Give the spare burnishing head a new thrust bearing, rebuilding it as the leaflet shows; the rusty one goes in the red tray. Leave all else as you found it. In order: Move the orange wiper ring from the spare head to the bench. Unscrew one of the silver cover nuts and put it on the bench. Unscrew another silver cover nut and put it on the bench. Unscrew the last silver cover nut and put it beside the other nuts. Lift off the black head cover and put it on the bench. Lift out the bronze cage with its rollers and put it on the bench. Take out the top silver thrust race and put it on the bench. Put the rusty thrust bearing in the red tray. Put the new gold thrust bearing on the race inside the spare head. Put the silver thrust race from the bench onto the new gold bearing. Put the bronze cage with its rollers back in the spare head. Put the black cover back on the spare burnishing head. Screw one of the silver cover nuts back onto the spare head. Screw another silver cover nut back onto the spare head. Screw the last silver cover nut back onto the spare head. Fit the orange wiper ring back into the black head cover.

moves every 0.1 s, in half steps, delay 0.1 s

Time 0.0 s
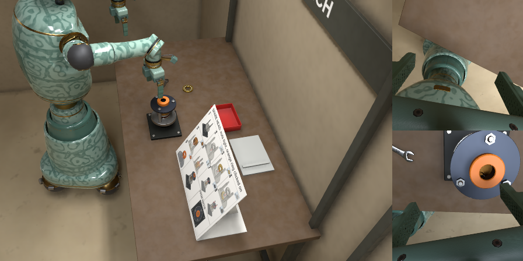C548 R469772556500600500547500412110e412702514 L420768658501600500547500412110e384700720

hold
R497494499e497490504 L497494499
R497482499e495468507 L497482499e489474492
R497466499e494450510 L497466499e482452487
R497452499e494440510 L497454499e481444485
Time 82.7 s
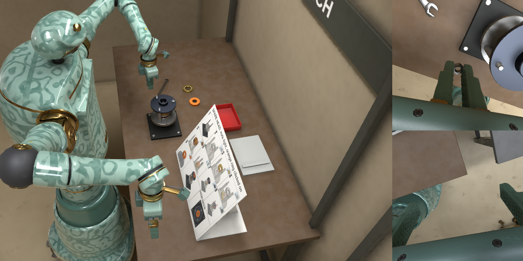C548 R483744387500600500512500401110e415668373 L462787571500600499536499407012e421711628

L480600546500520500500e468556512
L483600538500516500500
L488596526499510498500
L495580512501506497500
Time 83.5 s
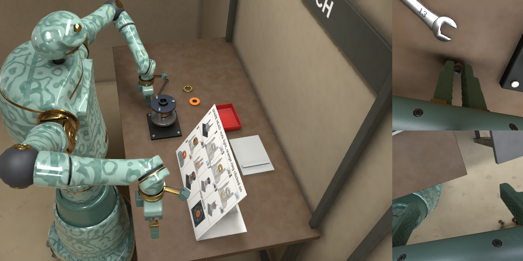C548 R483744387500600500512500401110e415668373 L458819581500600500522500402012e420724627

hold
hold
L498500501
L498500501500500500515
L500500500500500500510
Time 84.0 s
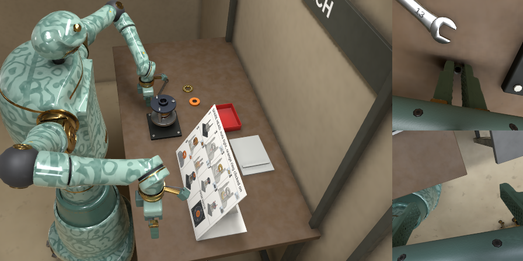C548 R483744387500600500512500401110e415668373 L458821581500600500522500402012e420725627

hold
hold
hold
hold
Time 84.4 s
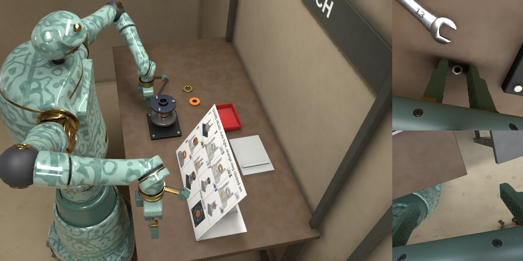C548 R483744387500600500512500401110e415668373 L458821581500600500522500402027e420725627

hold
hold
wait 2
L498486501
L498470501
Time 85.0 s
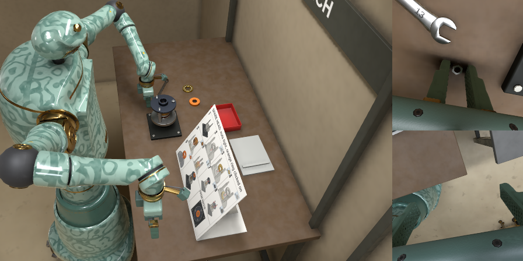C548 R483744387500600500512500401110e415668373 L458820581500600500522500402022e420724628

L501448497
L504432496500506500500
L508432494500536500500
L511442490501572502500
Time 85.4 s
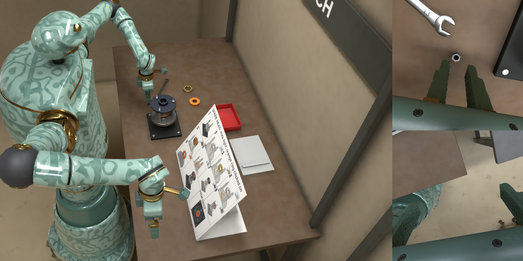C548 R483744387500600500512500401110e415668373 L458807580501600500511500401022e416720629

L513448487501596502500e512480496
L516450483500606500500e517478494
L518450482500608500500
L518450482500610500500
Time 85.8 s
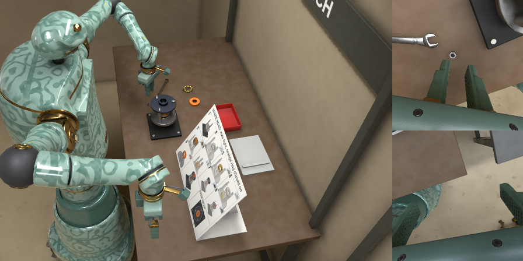C548 R483744387500600500512500401110e415668373 L462796577501600500440501420022e418716629

L518450482500610500500
L518450482501610502500
L518452482501610502500
L520452481500608500500
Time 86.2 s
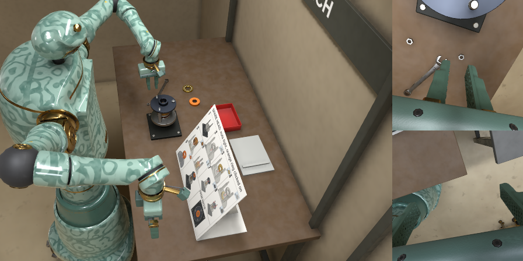C548 R483744387500600500512500401110e415668373 L466785573500600500400500490022e422713627

L522454478500608500500e526478489
L527460473500610500500
L531468469500610500500
L534478465498608501500
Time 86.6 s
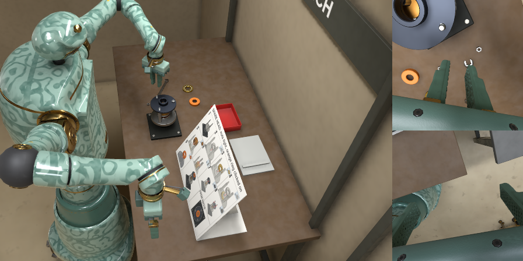C548 R483744387500600500512500401110e415668373 L472776567500600500425500566022e429709624

L538488463498608501500
L539494463500610500500
L541498462499610498500
L540502460499608498500
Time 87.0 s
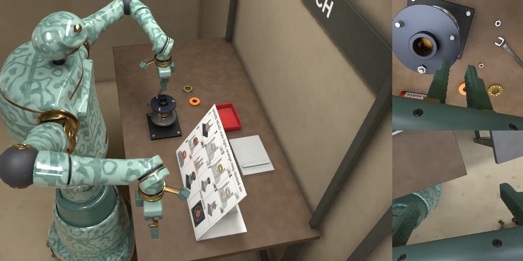C548 R483744387500600500512500401110e415668373 L480775559500600500497500600022e439711618

L539502461499608498500e545516464
L538504463499606498500
L531512469497584499500
L521522479500556500500
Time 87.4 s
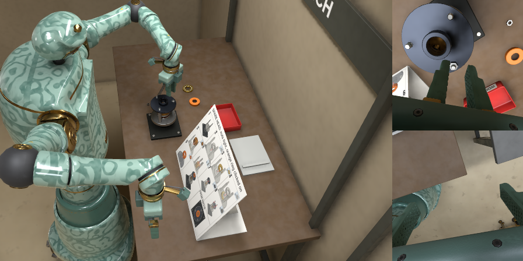C548 R483744387500600500512500401110e415668373 L488776551500600500565500576022e448716611

L510528488500530500500
L503530496
L500528500499500498500
L498522501
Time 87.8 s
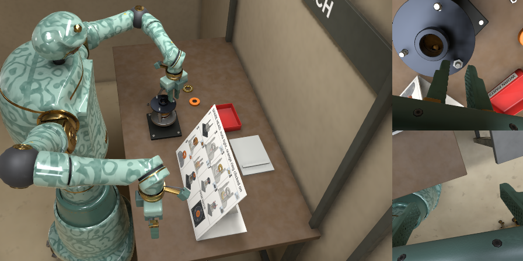C548 R483744387500600500512500401110e415668373 L490782550500600500574500567022e449721609

hold
hold
L500500500
hold
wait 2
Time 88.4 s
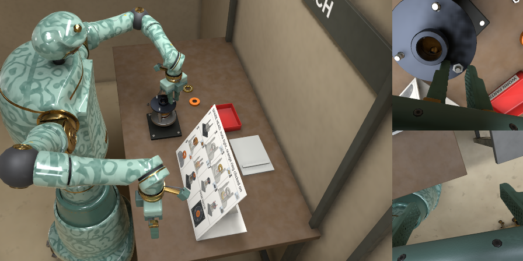C548 R483744387500600500512500401110e415668373 L490784550500600500574500567022e449722609

L498502501500496500500
L498504501500492500500
hold
L498500501500498500489
hold
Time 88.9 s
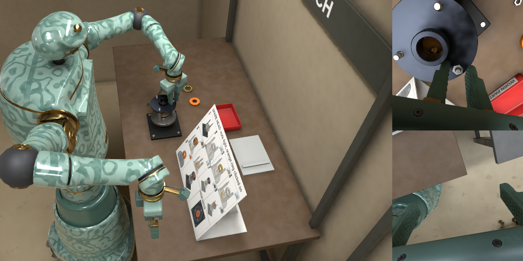C548 R483744387500600500512500401110e415668373 L490785550500600500572500570019e449722609

hold
hold
L497500499500496500494
L497500499500478500494
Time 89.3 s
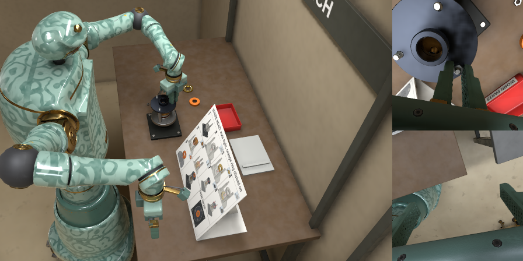C548 R483744387500600500512500401110e415668373 L490785550500600500571500571012e449722609

L497500499500458500494
L497500499500448500500
L497500499500442500500
L497500499500422500500
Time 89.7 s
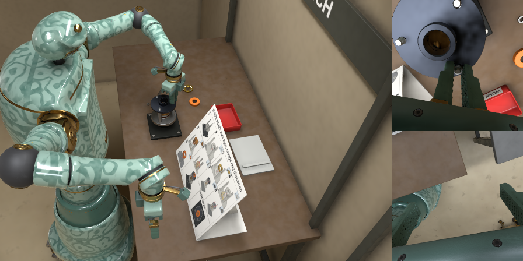C548 R483744387500600500512500401110e415668373 L490785550501600500541500591012e449720609

L497500499500400500500
L497500499500390500500
L497500499500388500500
L497500499501388502500e504472496
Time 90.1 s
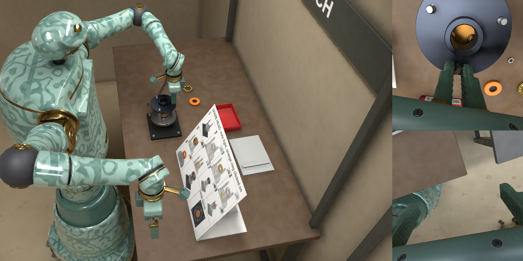C548 R483744387500600500512500401110e415668373 L490785550501600500465500594012e450716609

L497500499501390502500
L496500497500390500500
L496500497500388500500
L498500496498388501500
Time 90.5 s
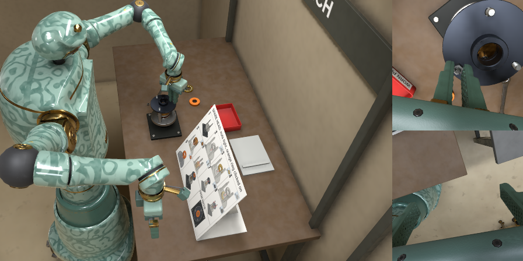C548 R483744387500600500512500401110e415668373 L490784550501600500407501537012e450711608

L498500496498388501500
L498500496500388500500
L498500496500388500500
L498500496498388501500e503470492
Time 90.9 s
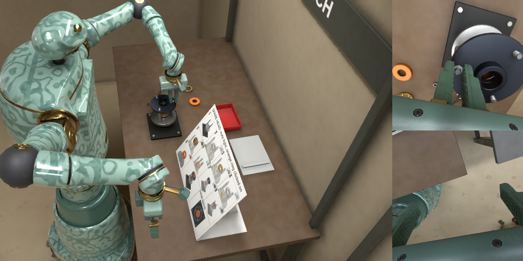C548 R483744387500600500512500401110e415668373 L489784550501600501410501456012e451706607

L499500498498388501500
L499500498500390500500
L499500498500388500500
L499500498500388500500
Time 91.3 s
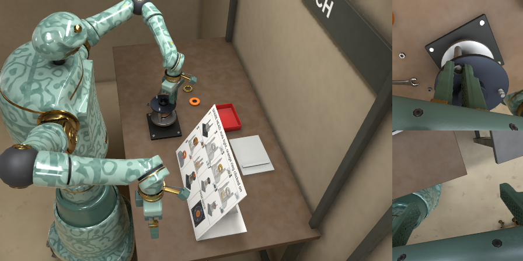C548 R483744387500600500512500401110e415668373 L489784550500600500472500404012e452700604

L499500498500388500500
L499500498500388500500e503486492
L499500498500388500500
L500500500500390500500e500498500
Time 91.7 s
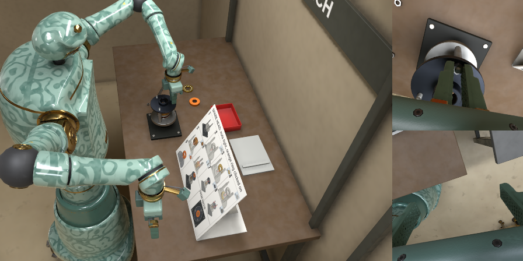C548 R483744387500600500512500401110e415668373 L489784550500600500553500415012e452696602

L500500500500396500500e499502503
L500500500500434500500
L500500500500476500500
hold
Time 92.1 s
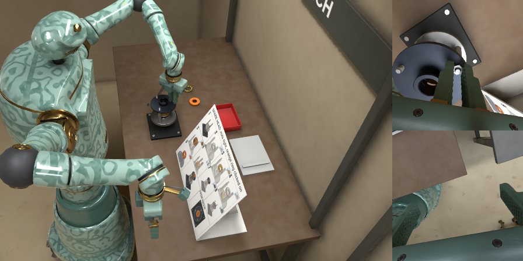C548 R483744387500600500512500401110e415668373 L489784550500600500587500451012e452696602

hold
L500500500500500500515
L500500500500500500508
hold
L498498501
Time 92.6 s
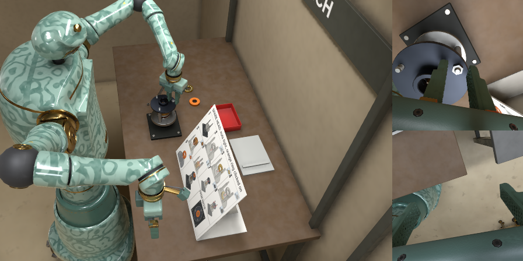C548 R483744387500600500512500401110e415668373 L489784550500600500587500451020e452696602

L498498501500508500500
L500498500500548500500
L500500500500592500500
L500500500500614500500
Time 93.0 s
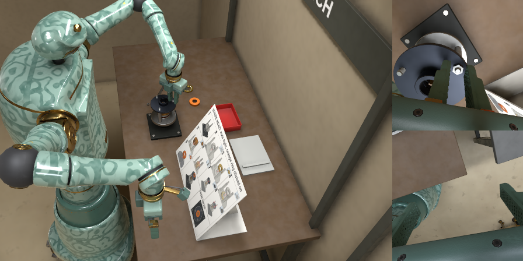C548 R483744387500600500512500401110e415668373 L489784550500600500573500431020e452698603

L498500501500618500500
L497500499500618500500
L499500498500616500500
L500500500500616500500
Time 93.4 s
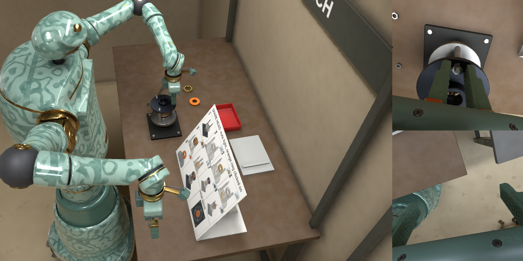C548 R483744387500600500512500401110e415668373 L489784550500600500494500400020e451704606

L500500500500616500500
L498500501500616500500
L498500501500618500500
L500498500500618500500
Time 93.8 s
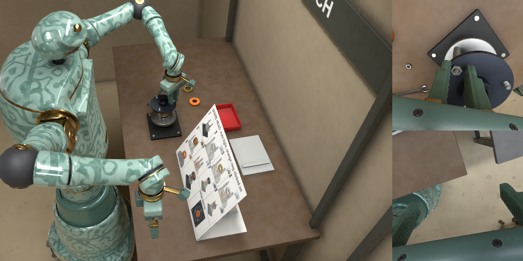C548 R483744387500600500512500401110e415668373 L489784550501600500420500440020e450710608

L500500500500616500500
L500500500500616500500
L500500500500616500500
L498500501500616500500
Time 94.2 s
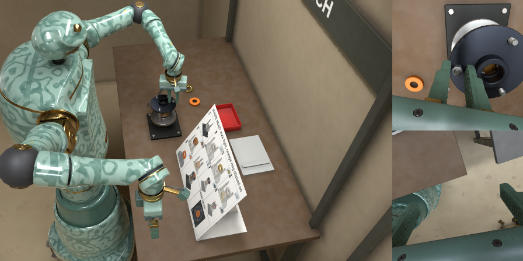C548 R483744387500600500512500401110e415668373 L490784550500600500403500523020e450715609

L498500501500618500500
L500500500500618500500e498516501
L500500500500616500500
L500498500499616498500
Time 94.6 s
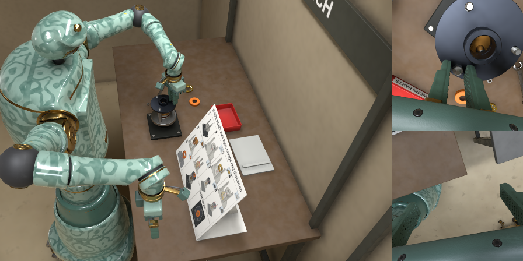C548 R483744387500600500512500401110e415668373 L490784550500600500456500590020e449719609

L498500501500616500500
L500500500500618500500
L499500498498618501500
L499500498498616501500
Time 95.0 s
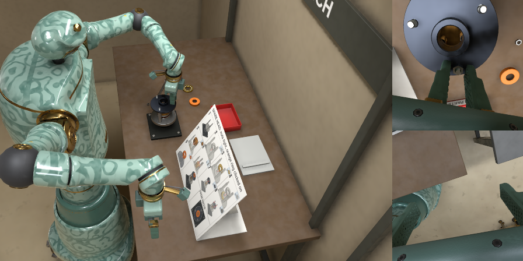C548 R483744387500600500512500401110e415668373 L490784550500600500540500591020e449725609

L498500501500608500489
L498500501499568498500
L499498498500524500500
L499498498500504500500
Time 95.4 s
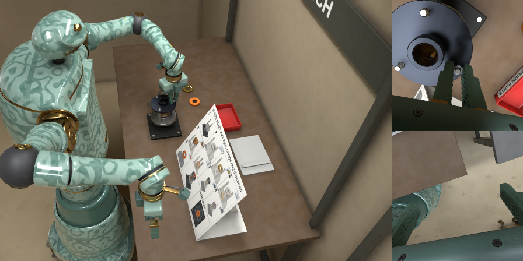C548 R483744387500600500512500401110e415668373 L490784550500600500586500551012e448728609

L499498498500492500500
L499498498500450500500
L497498499500406500500
L497498499500386500500
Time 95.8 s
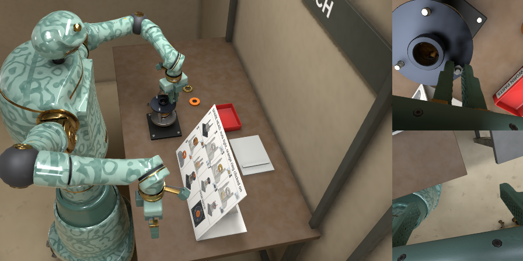C548 R483744387500600500512500401110e415668373 L490784550500600500571500570012e449726609

L497498499500384500500
L497498499500382500500
L497498499500382500500
L497498499500382500500
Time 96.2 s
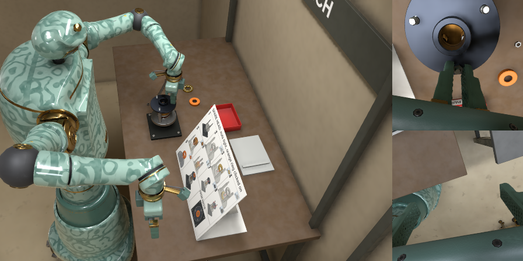C548 R483744387500600500512500401110e415668373 L490784550501600500493500600012e449721609

L496498497500382500500
L498498496500384500500e506470495
L498498496500384500500
L498498496498382501500
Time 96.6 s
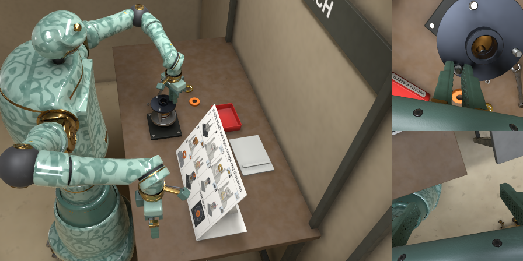C548 R483744387500600500512500401110e415668373 L490784550501600500419501558012e450715609

L498498496498382501500
L498498496500382500500
L498498496500382500500
L498498496498382501500
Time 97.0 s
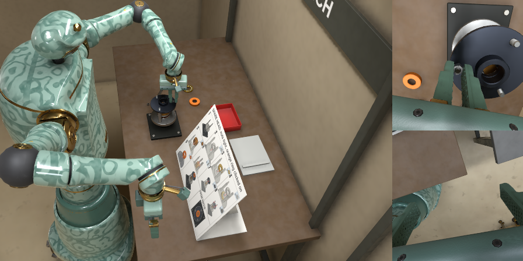C548 R483744387500600500512500401110e415668373 L489784550501600501403501474012e450711608

L498498496498384501500
L499498498500384500500
L499498498500382500500
L499498498500382500500
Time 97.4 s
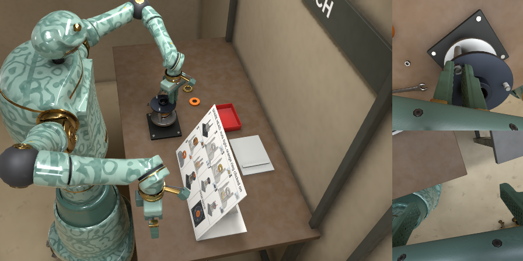C548 R483744387500600500512500401110e415668373 L489784550500600500458500409012e451706607

L499498498500382500500e505468488
L499498498500382500500
L499498498500382500500
L499498498500384500500
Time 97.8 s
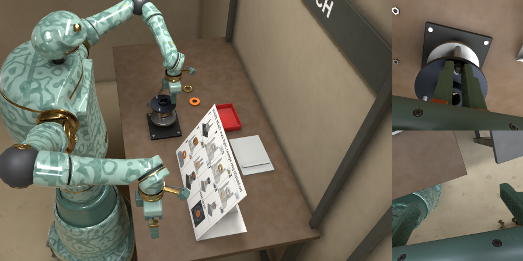C548 R483744387500600500512500401110e415668373 L489784550500600500543500410012e452699604

L500498500502392499500
L500498500500430500500
L500498500500474500500
hold
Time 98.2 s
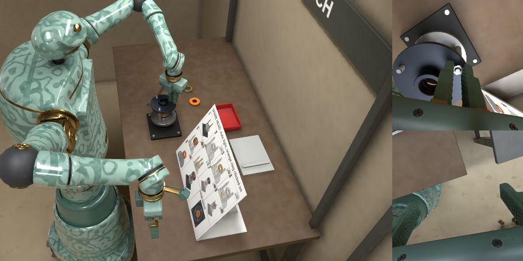C548 R483744387500600500512500401110e415668373 L489784550500600500588500453012e452696602

hold
L500498500500500500515
L500498500500500500508
hold
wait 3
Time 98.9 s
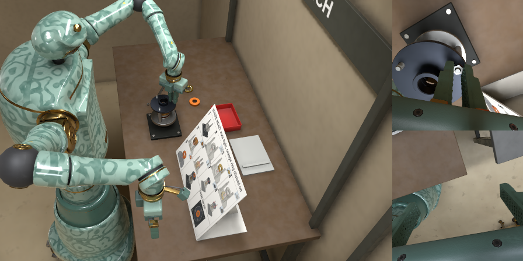C548 R483744387500600500512500401110e415668373 L490784550500600500588500453020e452696602

L498500501500508500500
L498500501500550500500
L499500498500592500500
L500500500500612500500
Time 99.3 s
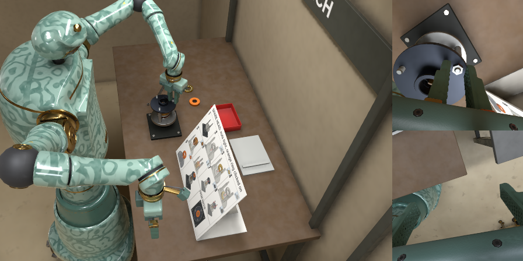C548 R483744387500600500512500401110e415668373 L489784550500600500574500433020e452698603

L498500501500616500500
L498500501500618500500
L500500500498618501500
L500500500498616501500
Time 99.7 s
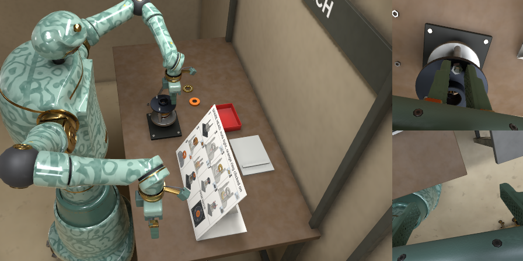C548 R483744387500600500512500401110e415668373 L489784550500600500496500400020e451705606

L500500500500616500500
L497500499500616500500
L497500499500616500500e499518503
L500500500500618500500
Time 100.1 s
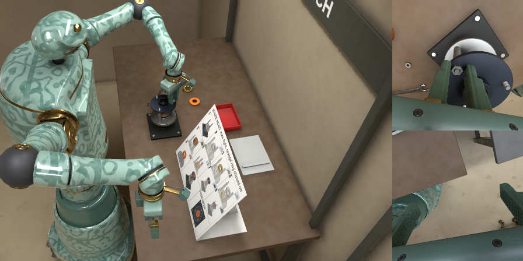C548 R483744387500600500512500401110e415668373 L489784550500600500421500438020e451710608

L500500500500618500500
L500500500500616500500
L500498500499616498500
L500498500499616498500
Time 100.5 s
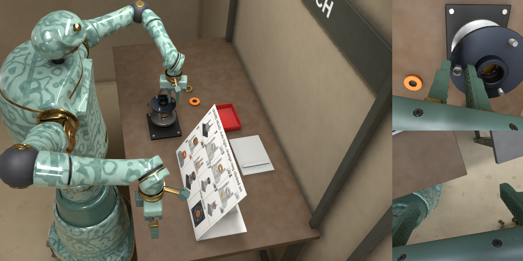C548 R483744387500600500512500401110e415668373 L490784550500600500402500521020e450715608

L498500501500616500500
L498500501500618500500
L500500500500618500500
L500500500500616500500
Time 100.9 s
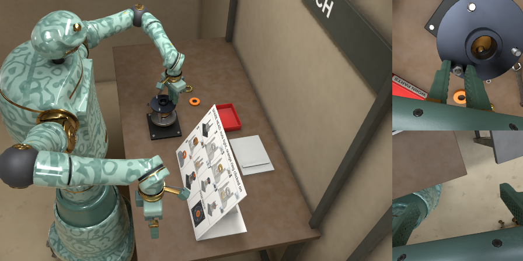C548 R483744387500600500512500401110e415668373 L489784550500600500453500589020e449720609

L499500498500616500500
L500498500498616501500
L500498500498616501500
L500500500499618498500
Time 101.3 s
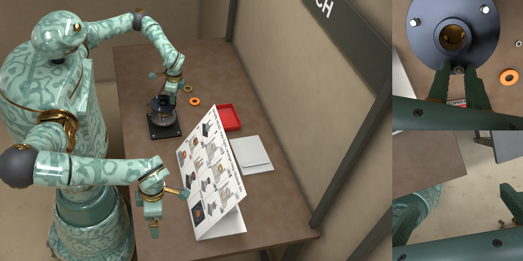C548 R483744387500600500512500401110e415668373 L490784550500600500537500593020e449725609

L498500501499610498489e498514501
L498500501500568500500
L499498498500524500500
hold
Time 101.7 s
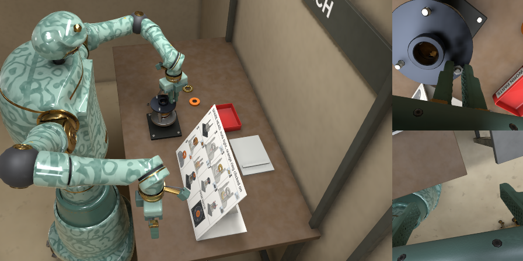C548 R483744387500600500512500401110e415668373 L490784550500600500585500553012e448727609

L499498498500492500496
L499498498500452500500
L499498498500408500500
L499498498500386500500
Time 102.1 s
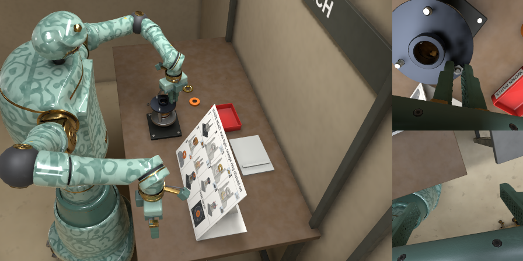C548 R483744387500600500512500401110e415668373 L490784550500600500570500571012e449725609

L499498498500382500500
L497498499500382500500
L497498499500384500500
L499498498500384500500
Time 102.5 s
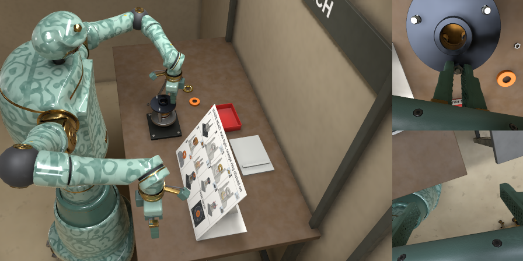C548 R483744387500600500512500401110e415668373 L490784550500600500490500600012e449720609

L499498498500384500500
L499498498500382500500
L498498496500382500500
L498498496500384500500
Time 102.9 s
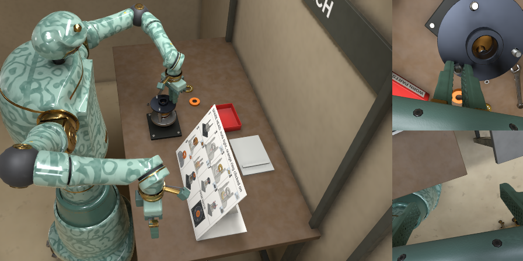C548 R483744387500600500512500401110e415668373 L490784550500600500417500556012e450716609

L498498496500384500500
L498498496500384500500
L499498498500384500500
L499498498498382501500
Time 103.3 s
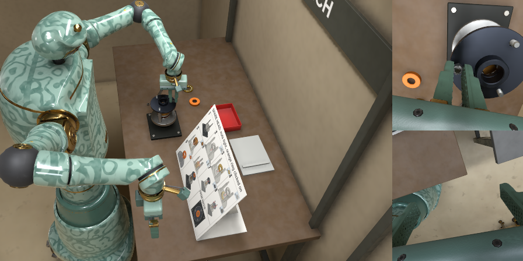C548 R483744387500600500512500401110e415668373 L489784550500600501404501474012e450711608

L499498498500382500500
L499498498500384500500
L499498498500384500500e503468492
L499498498500382500500
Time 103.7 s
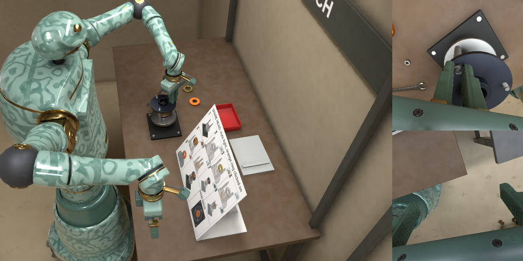C548 R483744387500600500512500401110e415668373 L489784550500600500458500409012e451705606

L499498498500382500500
L499498498500384500500
L499498498500384500500
L499498498502384499500
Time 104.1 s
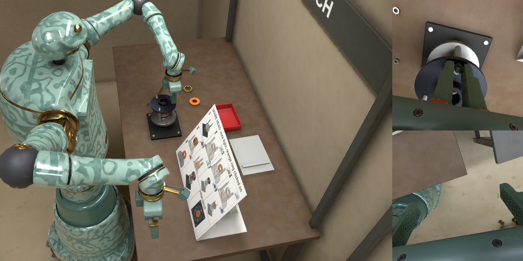C548 R483744387500600500512500401110e415668373 L489784550500600500543500410012e452699604

L499498498502392499500
L500498500500430500500
hold
hold
